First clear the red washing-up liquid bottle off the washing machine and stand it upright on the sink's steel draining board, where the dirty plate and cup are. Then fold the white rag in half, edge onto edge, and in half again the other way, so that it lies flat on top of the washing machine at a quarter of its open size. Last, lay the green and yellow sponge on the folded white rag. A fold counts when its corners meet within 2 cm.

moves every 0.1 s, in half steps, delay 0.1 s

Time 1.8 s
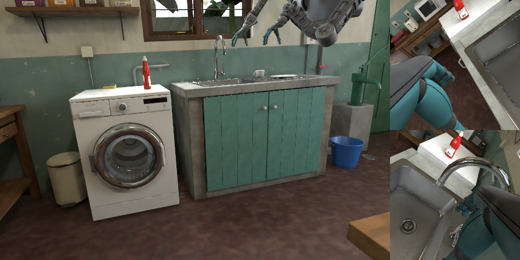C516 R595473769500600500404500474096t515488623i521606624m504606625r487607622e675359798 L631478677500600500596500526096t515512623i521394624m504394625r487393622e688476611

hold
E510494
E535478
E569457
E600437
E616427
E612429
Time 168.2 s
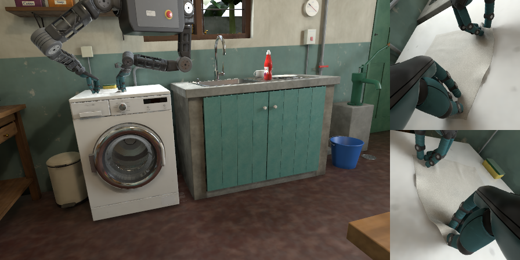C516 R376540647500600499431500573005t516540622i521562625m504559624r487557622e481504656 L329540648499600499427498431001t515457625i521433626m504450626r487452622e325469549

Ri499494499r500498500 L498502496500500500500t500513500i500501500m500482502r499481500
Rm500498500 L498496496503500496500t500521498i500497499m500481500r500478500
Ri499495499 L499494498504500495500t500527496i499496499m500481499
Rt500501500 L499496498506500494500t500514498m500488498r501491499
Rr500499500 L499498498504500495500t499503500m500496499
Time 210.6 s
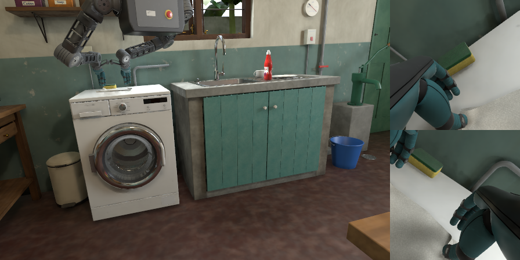C516 R371532689496599513474486596035t515522624i521571625m504571625r487571622e446458712 L329533695499600506521506402034t515478625i521429625m504428626r487428622e332483577

R493538490511470503500 L503524494515514503500
R497528490506480503500 L502518495
R498512496
L499500503
hold
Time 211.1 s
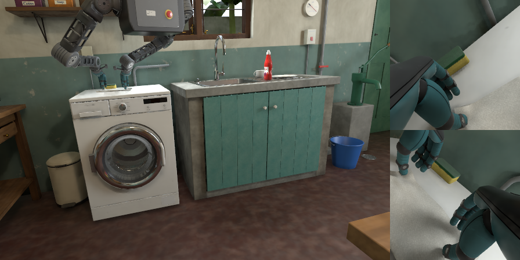C516 R369538687492598518458480589035t515522624i521571625m504571625r487571622e446459712 L329536694498599514513514402034t515478625i521429625m504428626r487428622e332483574

R502500499500500500500
R507500505
R514498513
R517498518e512490514
R517498518
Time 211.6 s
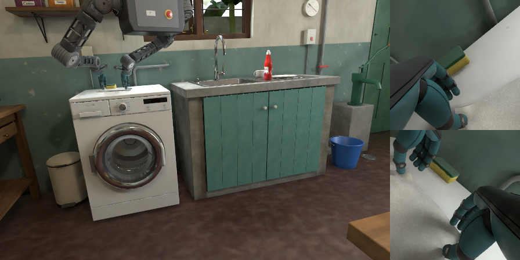C516 R371538689492598519458480589035t515522624i521571625m504571625r487571622e448459714 L329536694498599514513514402034t515478625i521429625m504428626r487428622e332483574

R515500519
R516502521
R517500518
R518500517
R517498518
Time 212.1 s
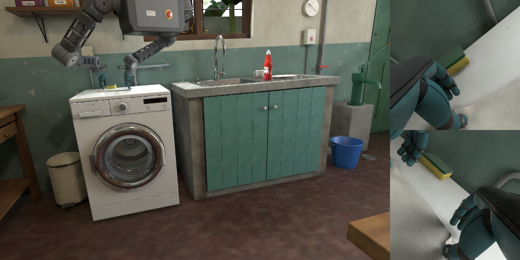C516 R375538694492598518458480589035t515522624i521571625m504571625r487571622e453457717 L329536694498599514513514402034t515478625i521429625m504428626r487428622e332483574

R518498520e514488513
R517498518
R519498519
R520496516
R517494516
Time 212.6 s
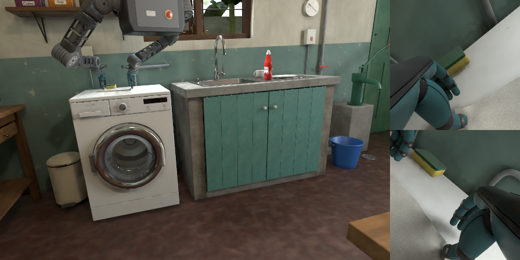C516 R380537699492598519458480589035t515522624i521571625m504571625r487571622e458455720 L329536694498599514513514402034t515478625i521429625m504428626r487428622e332483574

R516490517
R516490517
R511492512
hold
hold
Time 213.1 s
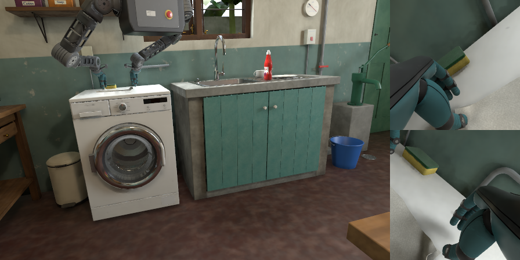C516 R384535702492598519458480589035t515522624i521571625m504571625r487571622e462453723 L329536694498599514513514402034t515478625i521429625m504428626r487428622e332483574

hold
hold
hold
R502502499
hold
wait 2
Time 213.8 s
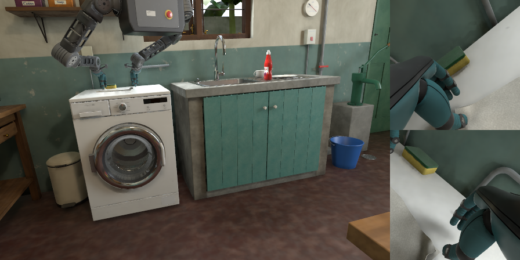C516 R384535702492598519458480589035t515522624i521571625m504571625r487571622e462453723 L329536694498599514513514402034t515478625i521429625m504428626r487428622e332483574

R496492497 L498502501
R493484495 L495506503
R486486491e486492499 L495506503500502500500
R484494491 L497502504
R480500484 L496502505
R480502479 L496502509
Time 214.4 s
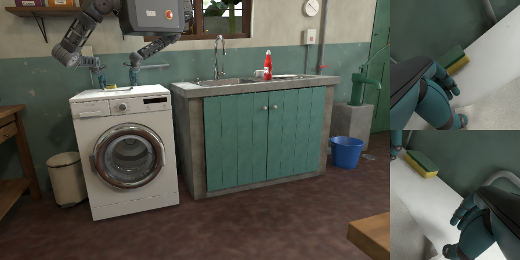C516 R381533700492598519458480589035t515522624i521571625m504571625r487571622e459453722 L328537695498599514513514402034t515478625i521429625m504428626r487428622e331483575

R481502481 L496502509
R483502486 L497498511
R491506491 L496498509
R496512497 L496500509
R501518502 L496502509
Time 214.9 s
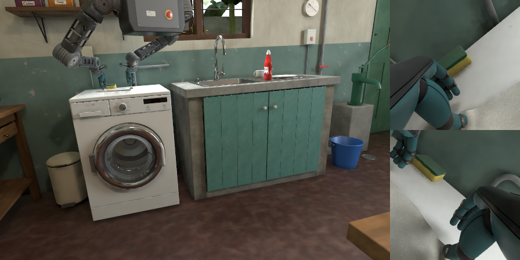C516 R377534696492598519458480589035t515522624i521571625m504571625r487571622e455455719 L327537697498599514513514402034t515478625i521429625m504428626r487428622e332484577

R503520505e498502496 L498500508
R508514511 L497500506
R513506516 L497502506
R516508517 L498506505
R513510511 L502506504
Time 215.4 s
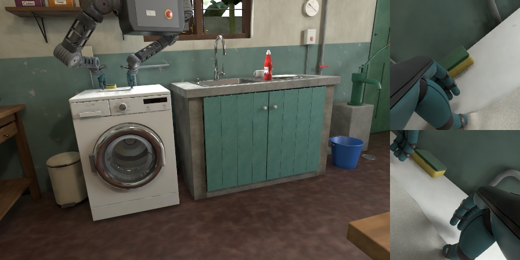C516 R379538699492598519458480589035t515522624i521571625m504571625r487571622e457455720 L326538699498599514513514402034t515478625i521429625m504428626r487428622e332483579

R508508507 L500506500
hold
hold
hold
R500502500 L500502500
R499504498 L498504501
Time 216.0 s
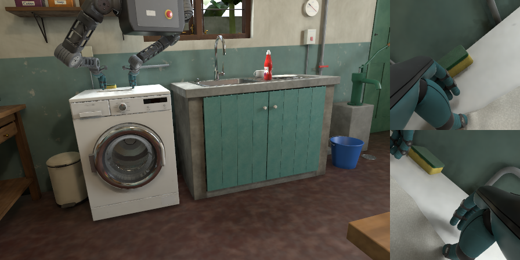C516 R380538700492598518458480589034t515522624i521571625m504571625r487571622e458455720 L326539700498599514512514402034t515478625i521429625m504428626r487428622e332484579

hold
hold
R500502500
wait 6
Rt501499501 Lt499500499
hold
hold
hold
hold
Rt501499500 Lt500500501
hold
hold
hold
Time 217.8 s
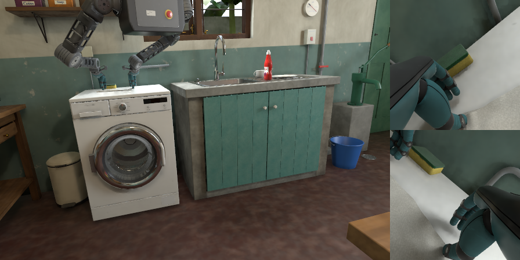C516 R380538700492598518458480589034t515522624i521571625m504571625r487571622e458455720 L326539700498599514513514402034t515478625i521429625m504428626r487428622e332484579

Rt501499500
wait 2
Rt501499500
Lt500501500
hold
Rt501499500
hold
R500500500 L500498500
R499484498 L499482498
R497464499e499480510 L498464496
R496452500 L496452497
R496452502t499501500 L498450501t500499500
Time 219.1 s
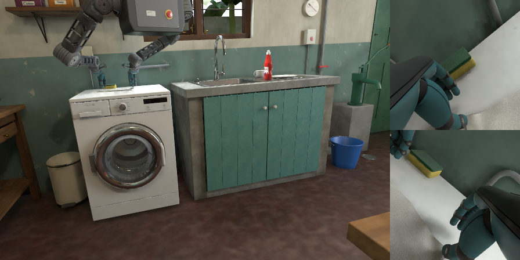C516 R379533700491598519458480588035t516522624i521571625m504571625r487571622e458452722 L326533699498599514513514402035t515478624i521429625m504428626r487428622e330483578

R502454499 L501450502
R505456497 L500454500
R504470498e501482506 L500470500
hold
hold
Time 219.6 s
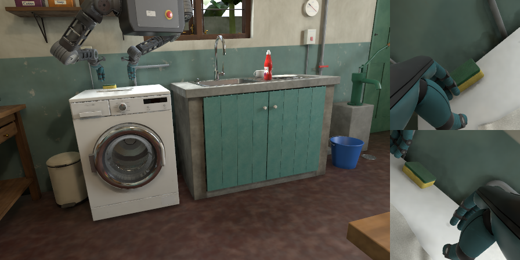C516 R380524700491598519458480589034t515523624i521571625m504571625r487571622e459448724 L326524699498599514513514402034t515477624i521429625m504428626r487428622e328480578

hold
L500500500
hold
L498498501
hold
L498500501
hold
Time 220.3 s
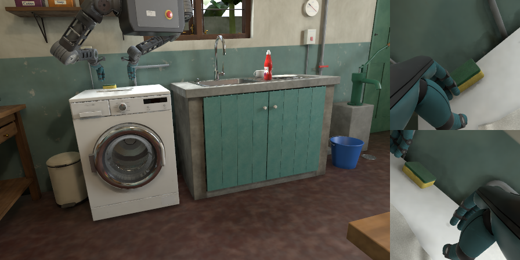C516 R380524700492598519458480589034t515523624i521571625m504571625r487571622e459448724 L325524699498599514513514402034t515477624i521429625m504428626r487428622e328480578

hold
hold
R499500498e518530495
Re535558488
Re543570483
Re541568480
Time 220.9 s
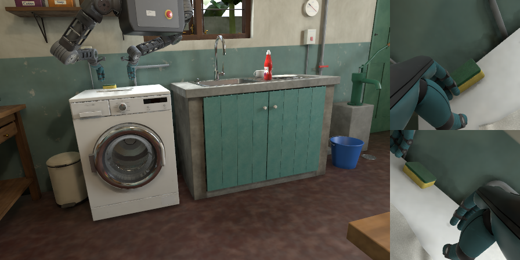C516 R380524700492598518458480589034t515523624i521571625m504571625r487571622e465457722 L326524699498599514513514402034t515477624i521429625m504428626r487428622e328480578

Re539568475
Re538566470
Re536564465
Re534562461
Re531560456
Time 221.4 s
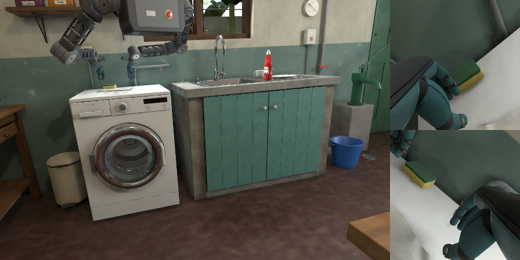C516 R380524700492598518458480589034t515523624i521571625m504571625r487571622e474474714 L326524699498599514513514402034t515477624i521429625m504428626r487428622e328480578

Re529558453
Re527556449
Re525554446
Re522550440
Re520548437
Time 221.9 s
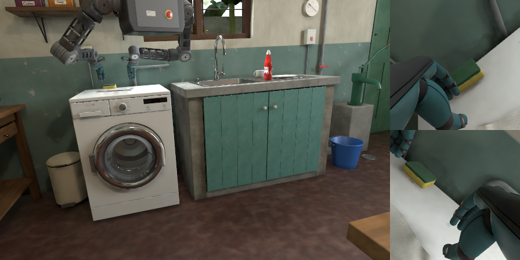C516 R380524700492598518458480589034t515523624i521571625m504571625r487571622e481488700 L326524699498599514513514402034t515477624i521429625m504428626r487428622e328480578

Re515536449
hold
hold
hold
hold
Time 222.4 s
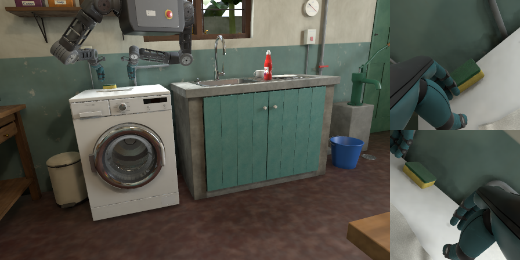C516 R380524700492598519458480589034t515523624i521571625m504571625r487571622e483492694 L326524700498599514513514402034t515477624i521429625m504428626r487428622e328480578

R502502492499488498500t500499500i500501500m500501500r500501500 L488488495498512501500
R503502485498474496500 L474476489496526500500
R499500482496466497500 L462466489496534500500
R496500480496466497500 L464464492496534500500
R497502481495466496500 L465466494496534500500
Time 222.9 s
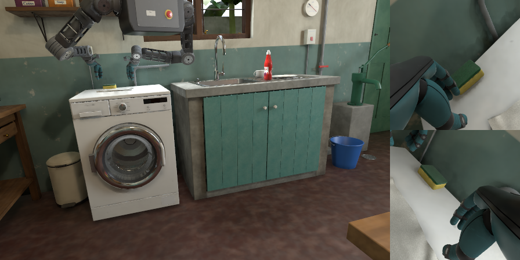C516 R380524696490598515440482578036t515522624i521572625m504572625r487572622e487490697 L320518697500599511492511401034t515477624i521429625m504428626r487428622e322473579

R498506483495466496500 L467470493496534500500
R496508484496466497500 L467472490496532500500
R498510483496466497500 L470474491496532500500
R498508483495466496500 L471476493496534500500
R496508484495466496500e509480525 L473478496496534502500
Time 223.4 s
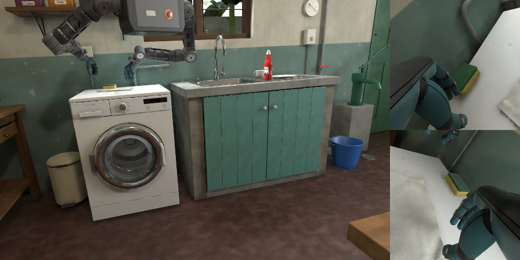C516 R379526691490599509419487557036t515522624i521572625m504572625r487572622e491487702 L312511695503600507463507407034t515477624i521429625m504428626r487428622e318467583

R494508485496468497500 L471478497496534502500
R495510487496468497500 L470480496495534503500
R495512487495466496500 L473482496496532502500
R496514488495466496500 L476484497496532502500
R496518488497466495500 L476486497496534502500
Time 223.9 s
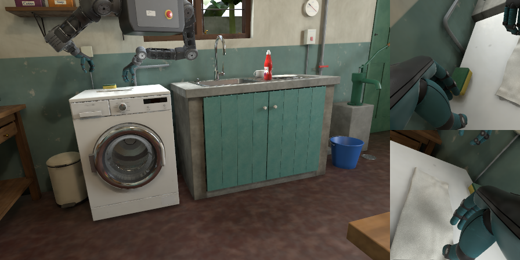C516 R378529687492600503405492531036t515522624i521572625m504572625r487572622e492482707 L304506694502600503437504422034t515477624i521429625m504428626r487428622e317462593

R497522490498466496500 L476486497496534505500
R493528492498466496500 L477488499496532505500
R493530492498470496500 L478490501496530502500
R494520494498480496500 L487496500498520501500
hold
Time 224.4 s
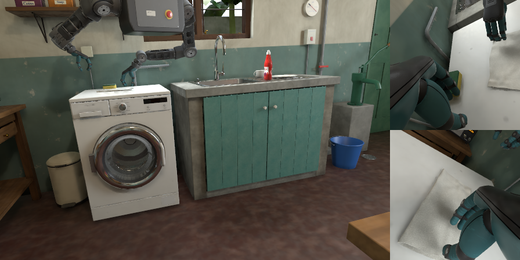C516 R377535685495600500400495505036t515522624i521572625m504572625r487572622e490478711 L299503694501600501419501442034t515477624i521429625m504428626r487428622e317457604

hold
L500500500
Rt499492500i500495500m500494500r500494500
Rt498483500i501496501m499495501r499496501
Ri501496501m499495501r499496501
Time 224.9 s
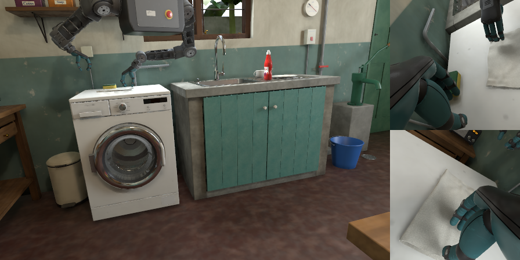C516 R377535685496600500400496504040t514514625i521569626m504568626r487568622e490478711 L299503694500600500419500442034t515477624i521429625m504428626r487428622e317457604

Ri500496501m500495501r500496501
Ri500496500m500495501r500495500
Ri500496500m500494500r500494500
Ri500496500m500493499r501494499
Ri500496500m500493498r501494499
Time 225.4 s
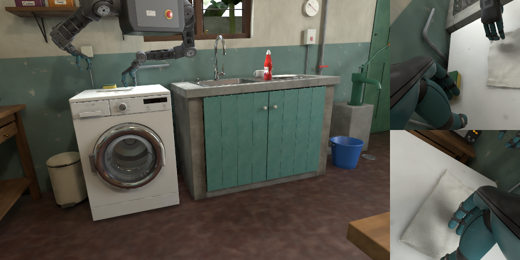C516 R377535685496600500400496504042t513505624i522563627m504560627r487561623e490478711 L299503694500600500419500442034t515477624i521429625m504428626r487428622e317457604

Ri499495500r501495499
Ri499494499
hold
Ri500497499
hold
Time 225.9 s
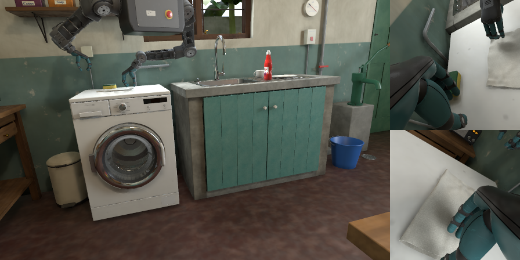C516 R377535685496600500400496504036t513505624i521556625m504555625r488556622e490478711 L299503694500600500419500442034t515477624i521429625m504428626r487428622e317457604

R500502500
R498508501
R498514501
R499516498e496500500
R501516497
R500512500
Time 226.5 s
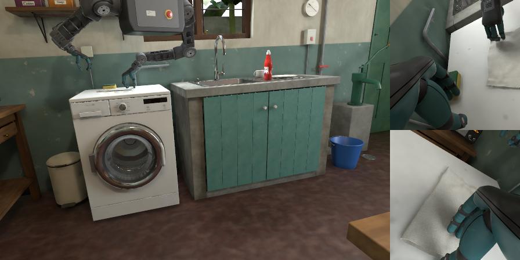C516 R376539685496600500400496504036t513505624i521556625m504555625r488556622e489478711 L299503694500600500419500442034t515477624i521429625m504428626r487428622e317457604

R500510500
R500506500
hold
Rt500498500
Rt500499500
Rt500501501
R500502500t500503501
R500504500
Rt500500501
Rt499498500
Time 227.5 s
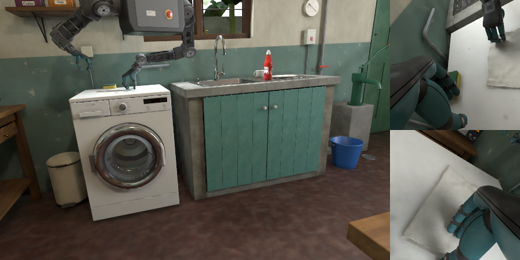C516 R376540685496600500400496504036t513504625i521556625m504555625r488556622e489479710 L299503694500600500419500442034t515477624i521429625m504428626r487428622e317457604

Rt499495499
Rt498492498
Rt499494499
Rt502515500
Rt503520500
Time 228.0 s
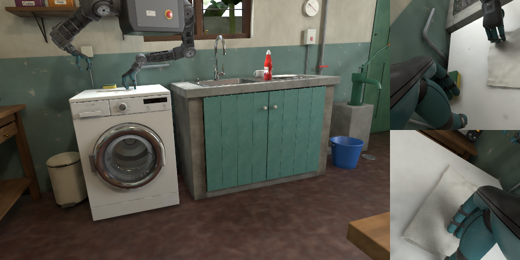C516 R376540685496600500400496504042t511498624i521556625m504555625r488556622e489479710 L299503694500600500419500442034t515477624i521429625m504428626r487428622e317457604

Rt503518500
hold
R499504498501500502500
hold
hold
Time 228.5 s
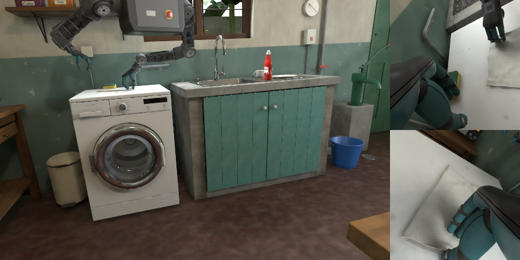C516 R377540685496600500400496504027t514514624i521556625m504555625r488556622e489479710 L299503694500600500419500442034t515477624i521429625m504428626r487428622e317457604

hold
hold
R499504498500500500500
R499504498499500498500
hold
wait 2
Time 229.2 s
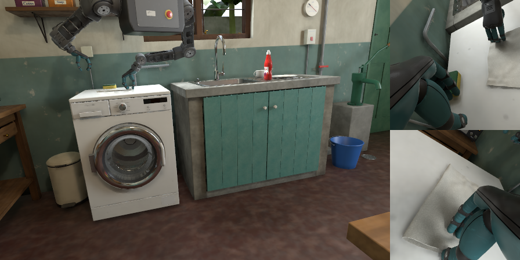C516 R377540685497600500400497504025t514516624i521555625m504555625r488556622e488479710 L299503694500600500419500442034t515477624i521429625m504428626r487428622e317457604

hold
Rt501511500
Rt501509501
hold
hold
hold
Rt500504500
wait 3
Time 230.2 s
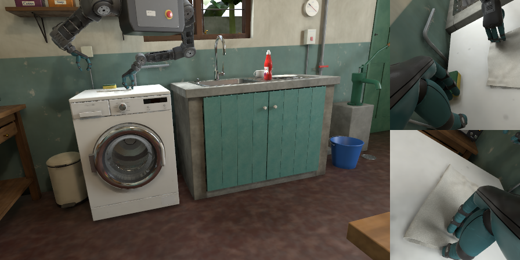C516 R377540685497600500400497504020t514521626i521555625m504555625r488556622e488478711 L299503694500600500419500442034t515477624i521429625m504428626r487428622e317457604

R498506501502500499500
R497504499501500497500
hold
R500504500500500500500
Rt500504500
hold
R500504500t502514498
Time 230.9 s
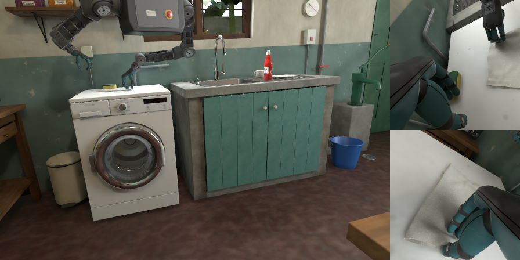C516 R376540685499600500400499504018t514523626i521555625m504555625r488556622e487478711 L299503694500600500419500442034t515477624i521429625m504428626r487428622e317457604

Rt503521495
Rt503520495
hold
hold
hold
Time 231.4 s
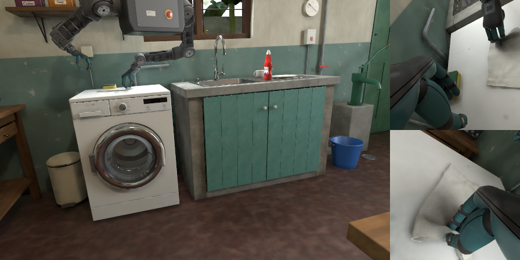C516 R376540685499600500400499504001t517540623i521556625m504556625r488556622e487478711 L299503694500600500419500442034t515477624i521429625m504428626r487428622e317457604

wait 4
Ri500494497m501493496r500494497
hold
Ri499493497
Ri499492496m500495496
hold
Rm500495496
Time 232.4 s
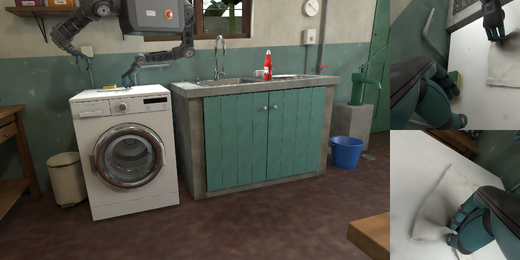C516 R376540685499600500400499504000t517538623i521554624m504551621r488550619e487479710 L299503694500600500419500442034t515477624i521429625m504428626r487428622e317457604

hold
Rm501496497
hold
hold
R497484499
R496470500499500498500
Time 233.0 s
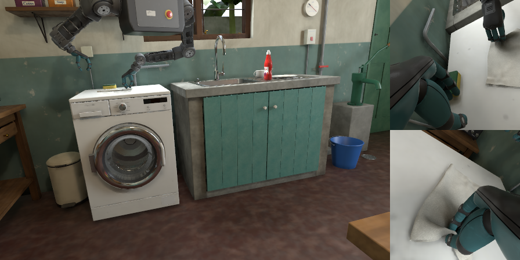C516 R376539685499600500400499504000t517538623i521554623m505549620r488550619e487478711 L299503694500600500419500442034t515477624i521429625m504428626r487428622e317457604

R491462500
R489464501500500496500
R484464500500500496500
R479466500499502494500
R475470500499502494500
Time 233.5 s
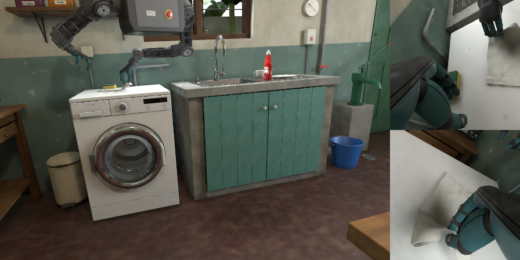C516 R373530685502600499400502505000t517538623i521554623m505549620r488550619e483476713 L299503694500600500419500442034t515477624i521429625m504428626r487428622e317457604

R471472497501502493500
R469474496501502493500
R465474498501502493500
R463478499499502494500
R464482501499502494500
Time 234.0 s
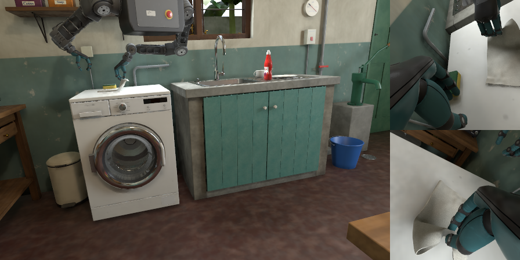C516 R365523685509600499401509507000t517538623i521554623m505549620r488550619e472474713 L299503694500600500419500442034t515477624i521429625m504428626r487428622e317457604

R464488501499502494500
R464492501501502493500
R463496499501502493500
R463496499501502493500e453486493
R475498500
